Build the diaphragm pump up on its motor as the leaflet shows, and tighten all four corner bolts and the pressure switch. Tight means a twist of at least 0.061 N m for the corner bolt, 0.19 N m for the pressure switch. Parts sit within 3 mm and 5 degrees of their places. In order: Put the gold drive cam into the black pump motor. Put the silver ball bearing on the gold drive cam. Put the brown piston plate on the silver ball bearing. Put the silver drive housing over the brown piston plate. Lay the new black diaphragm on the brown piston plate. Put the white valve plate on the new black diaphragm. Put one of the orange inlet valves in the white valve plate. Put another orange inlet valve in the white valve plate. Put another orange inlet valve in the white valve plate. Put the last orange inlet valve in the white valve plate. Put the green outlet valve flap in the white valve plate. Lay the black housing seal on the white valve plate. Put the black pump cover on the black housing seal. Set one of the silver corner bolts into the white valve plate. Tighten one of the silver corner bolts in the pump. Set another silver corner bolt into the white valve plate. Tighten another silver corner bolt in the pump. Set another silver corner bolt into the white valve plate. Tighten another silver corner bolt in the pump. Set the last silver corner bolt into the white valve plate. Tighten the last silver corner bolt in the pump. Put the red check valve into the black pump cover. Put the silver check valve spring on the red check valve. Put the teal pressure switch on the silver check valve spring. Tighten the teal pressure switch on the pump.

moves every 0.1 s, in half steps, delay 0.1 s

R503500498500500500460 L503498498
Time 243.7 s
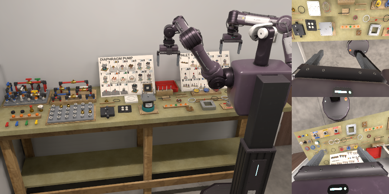C528 R641659705500600500400500497110e698597654 L536666670500600500600500503110e556599597

R507512502500498500460
R513534513500496500460e513504510
R517558525500494500500e520512522
R519580534501492502500e523526543
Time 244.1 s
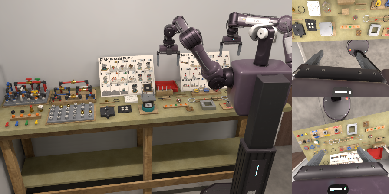C528 R643667709501600500400501494100e701599657 L536666670500600500600500503110e556599597

R522592541501492502460e522536551
R523594545501490502460e516540549
R523592545501490502471e511544550
R525590541500490500500e509554554
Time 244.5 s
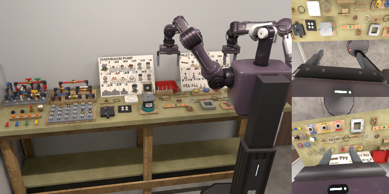C528 R647688719500600500401500487043e705607668 L536666670500600500600500503110e556599597

R524590540500490500500
R521594540501490502500
R521594542503490500500e503566546
R522594541503490500500e499572544
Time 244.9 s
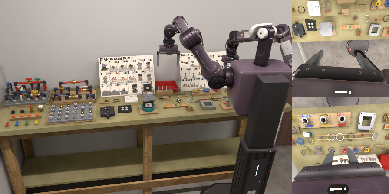C528 R652709728500600500402500479042e707620678 L536666670500600500600500503110e556599596

R525594541500492500500e497574538
R525592541500492500500e492572532
R521582537501492502500e488568527
R518568529503492500500e490560520
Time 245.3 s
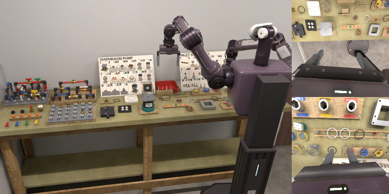C528 R656729738500600499404500472042e706636686 L536666670500600500600500503110e556599596

R514544517503494500500
R507516505
hold
hold
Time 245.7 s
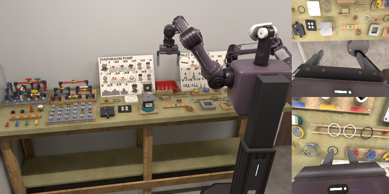C528 R658735741500600500405500470042e706640687 L536666670500600500600500503110e556599596

hold
hold
hold
R505498496
hold
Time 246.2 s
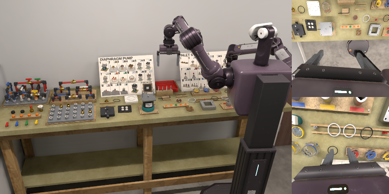C528 R658735741500600500405500470042e707640687 L536666670500600500600500503110e556599596

hold
hold
R503492498 L503492498
R503478498e493486501 L503478498e499480506
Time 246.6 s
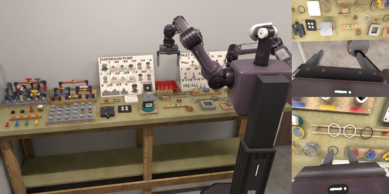C528 R658735740500600500405500470042e707640687 L536666670500600500600500503110e557599597

R503462498e491470502 L502462496e498464507
R503454498e491462502 L502454496e499456508
R502454496e492462499 L503454498e502456509
R502458496e493464501 L502458499e499458508
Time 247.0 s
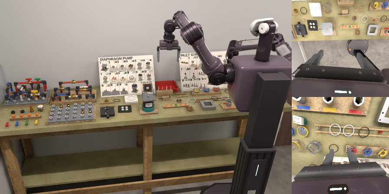C528 R658725740500600500405500470042e707631687 L536656670500600500600500503110e557590597

R503474498e491472502 L502472499e492468506
R503490498 Le492484503
hold
hold
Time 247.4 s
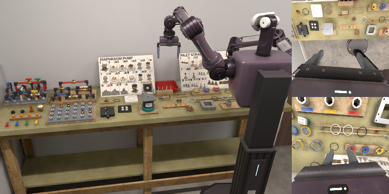C528 R658722740500600500405500470042e707627687 L536653670500600500600500503110e556586596

hold
hold
B500501500
B500505502
B500512504
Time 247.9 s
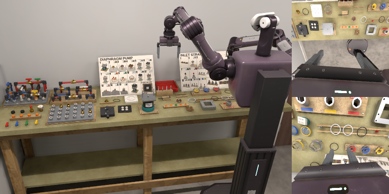C528 R658722740500600500405500470042e706627687 L536653670500600500600500503110e555586596

B501520506
L495500497 B501528508
B501535511
B501541513
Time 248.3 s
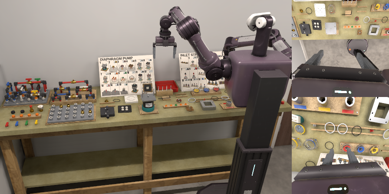C528 R646722740499600500405500468042e692627688 L525653667500600500600500505110e544586594

B501545514
B501549515
B501553516
B501555516
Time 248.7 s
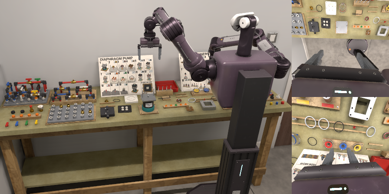C528 R618722739500600500407500464042e666627689 L500653661500600500599500510110e522586588

B501556517
B501555517
B501554516
B501552516
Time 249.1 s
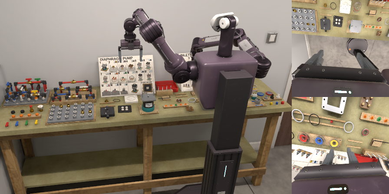C528 R585722737500600500409500459042e636627689 L472653652500600500599500515110e498586581

B501549515
B501544514
B501539512
B501533510
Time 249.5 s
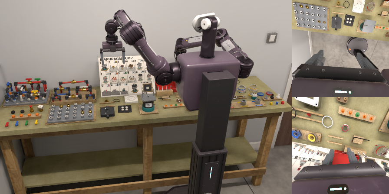C528 R558722733500600500411500455042e613627688 L449653643500600500598500520110e479586573

B501527508
B501519506
B500511503
B500505501
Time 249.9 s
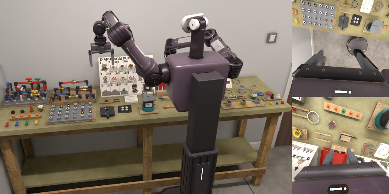C528 R544722730500600500412500453042e602627687 L437653638500600500598500522110e471586570

B501505502
B503511504
B504519506
B506527508
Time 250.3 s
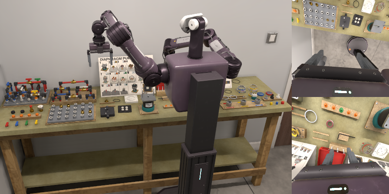C528 R541722731499600500412499452042e596627687 L435652638499600500597501523110e466586569

B507535511
B508541513
B509545514
B511549515
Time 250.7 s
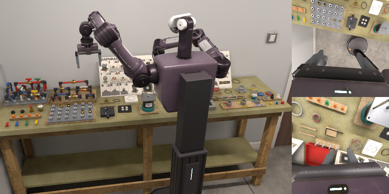C528 R518722729500600500414500449042e574627688 L415653632500600500597500526110e449586565

B511552516
B511554517
B511555517
B512555517
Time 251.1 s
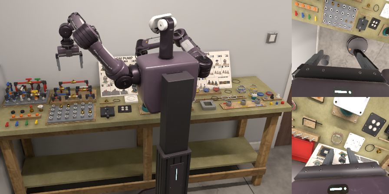C528 R487722726500600500417500445042e544627687 L389653624500600500595500531110e426586558

B511554517
B511551516
B510548515
B509544514
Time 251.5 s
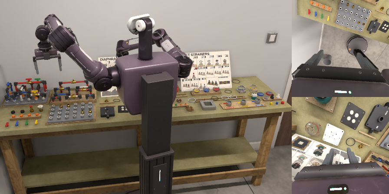C528 R456722721500600500420500441042e516627686 L363653614500600500593500536110e404586550

B508538512
B507532510
B505525508
B504518505
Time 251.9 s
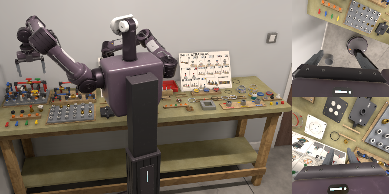C528 R434722716500600500422500438042e498627684 L346653606500600500592500539110e391586545

B502510503
hold
hold
hold
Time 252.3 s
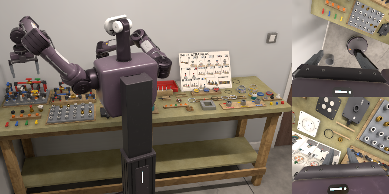C528 R430722715500600500422500437042e495627683 L342653605500600500592500540110e388586544

hold
hold
hold
hold
